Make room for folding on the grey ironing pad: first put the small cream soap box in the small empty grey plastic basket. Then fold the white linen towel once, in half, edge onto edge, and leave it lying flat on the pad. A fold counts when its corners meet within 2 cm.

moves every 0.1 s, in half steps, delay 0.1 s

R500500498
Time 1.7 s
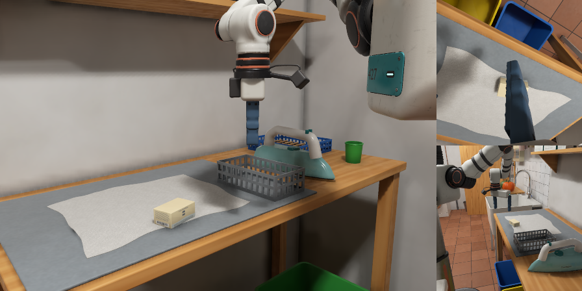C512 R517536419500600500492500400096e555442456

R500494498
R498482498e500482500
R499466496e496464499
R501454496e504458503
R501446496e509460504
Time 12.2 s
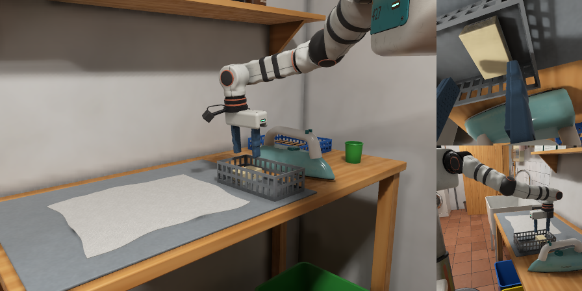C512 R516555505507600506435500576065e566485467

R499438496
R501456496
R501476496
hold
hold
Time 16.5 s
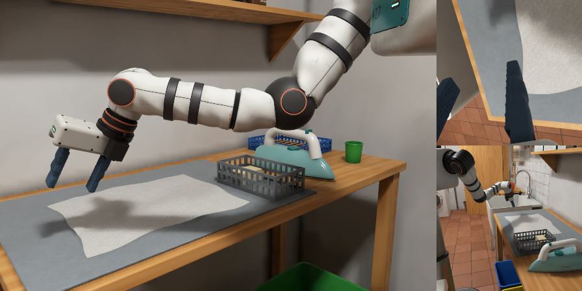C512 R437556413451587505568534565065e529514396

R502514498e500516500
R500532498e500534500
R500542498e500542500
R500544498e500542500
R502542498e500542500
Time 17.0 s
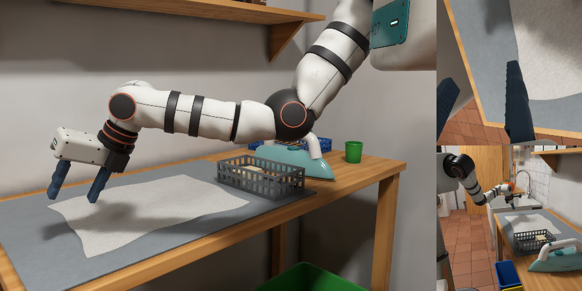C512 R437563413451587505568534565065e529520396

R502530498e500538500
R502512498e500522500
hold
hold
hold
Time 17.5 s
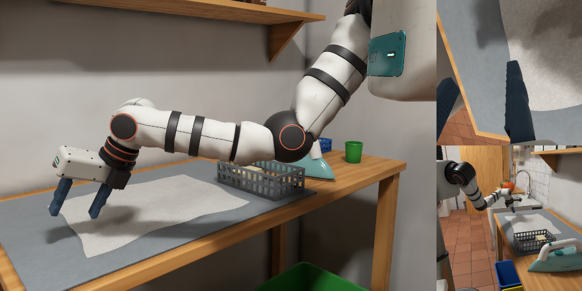C512 R437569413451587505568534565065e529528396

hold
R509504496500500492504
R516506491499500484500
R523508488498500477500
R527510487498500471500
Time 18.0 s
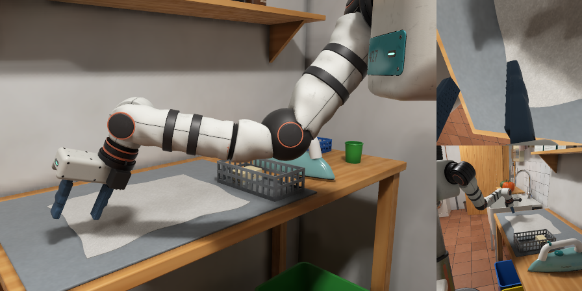C512 R439570413457590505570530565066e528527396

R529512485498500469500
R531510486498500469500
R531508486496500469500
R529508487496500469500
R525508489497500473500
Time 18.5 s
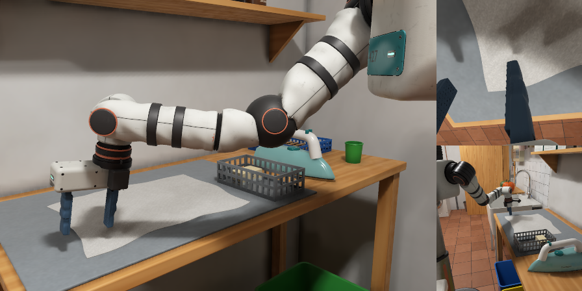C512 R447574410485599503576510564069e521521396

R520510490498500479500
R514520493498500487500
R507530497
R504528499
R502520498500500500500
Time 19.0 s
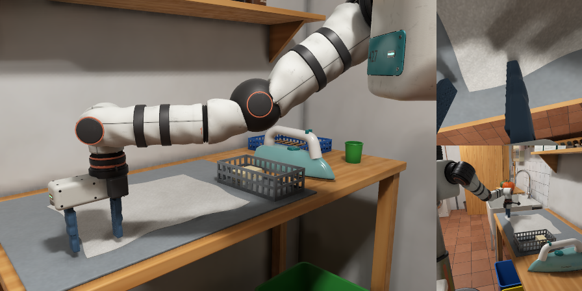C512 R451580408502600501577498564069e516515398

R502510498
hold
hold
R500508498500500500489
R500506498500500500477
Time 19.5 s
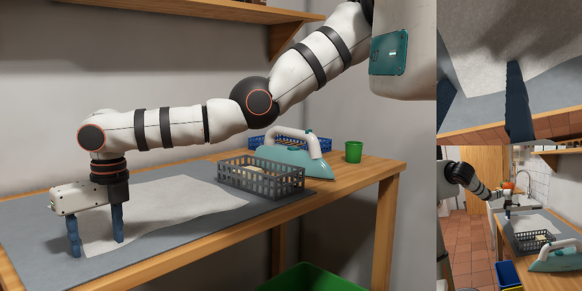C512 R451581408501600501577498564069e516514398

hold
R500506498500500498472
hold
R500506498502500500489
R500506498502500500500
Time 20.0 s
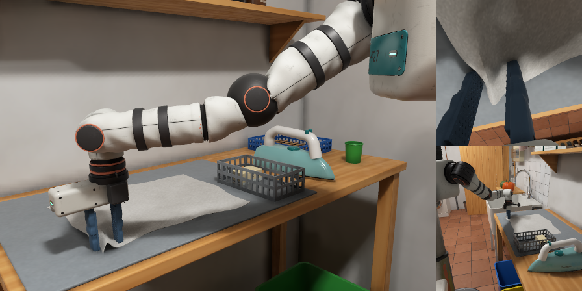C512 R451581408502600502577497564024e515513398

R500506498502500498488
hold
R500506498500500498500
R500506498500500498488
hold
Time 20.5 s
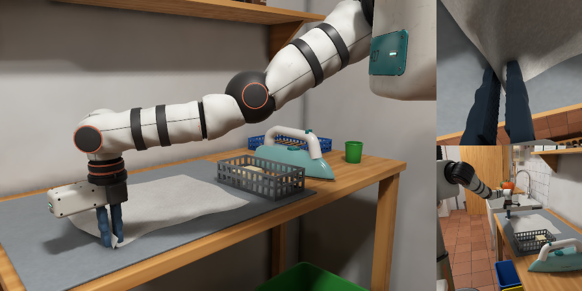C512 R451581408504600503577495564009e514512398

hold
hold
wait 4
R511488506499498506500
R521466516498498512500
R533448527497500516500
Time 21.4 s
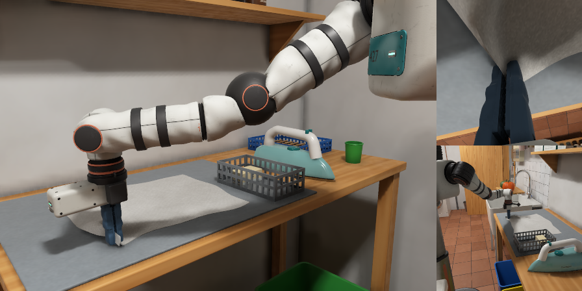C512 R451580408502600502577497564003e516515397

R544442533495500517500
R549446538495500517500
R553454543497500514500
R558466548498500512500
R561474551498502510500
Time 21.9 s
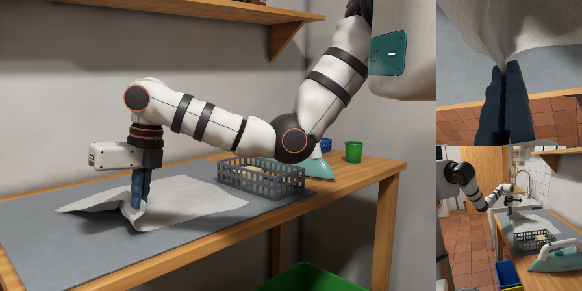C512 R464565420483599498575514564003e536533403

R563486553499500506500
R564498556
R564510556501500496500
R565520554504500493500
R563526553504500491500
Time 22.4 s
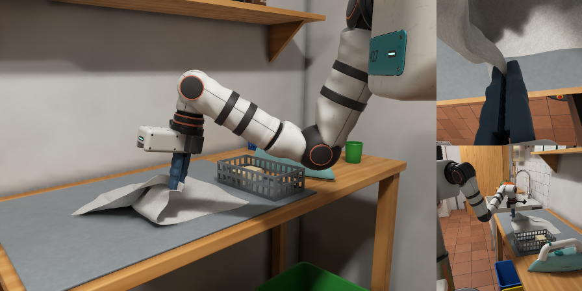C512 R481564435481598498575516564003e554537423

R561528553504500489500
R561532551505500485500
R558536548506500479500
R549534540507500477500
R538528532506500479500
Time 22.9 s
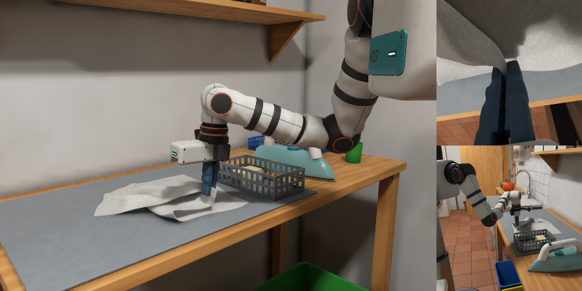C512 R498573450496600502576502565003e565533438

R526520522505500483500
R516512513504500489500
R509504506
hold
hold
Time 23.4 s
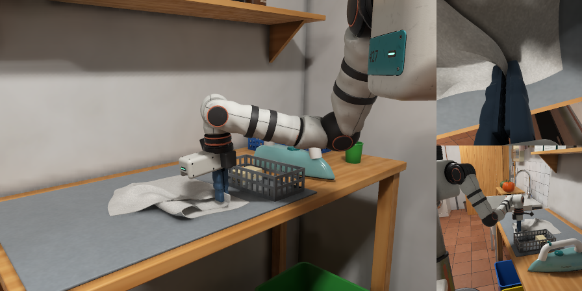C512 R503577455507600505576491564003e565533438

hold
hold
R498500498
R496500497
hold
hold
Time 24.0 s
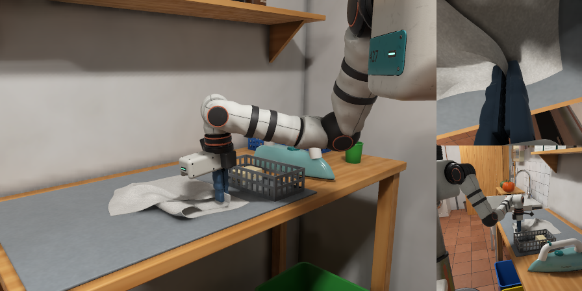C512 R503577455507600505576492564003e565533437

R500500498
hold
R500500498500500500522
hold
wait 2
R502496500
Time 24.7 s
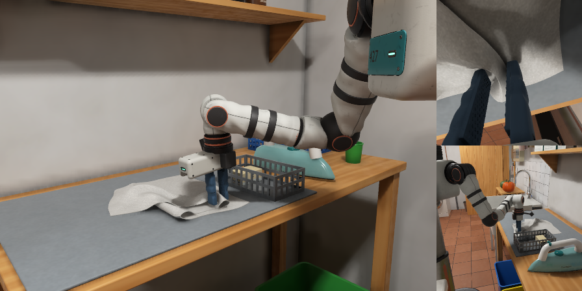C512 R503577455507600505576492564025e565533437

R509476506
R514452511500500500513
R504434501499500504500
R486426489498506508507
R469448484494536511500
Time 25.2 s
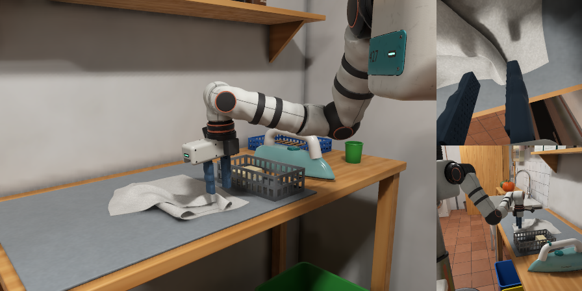C512 R504566456504600505576494564042e567525449

R458480485490570510504
R459496490488586510500
R460500494487590512505
R464500499489590512500
R464502499489590512504
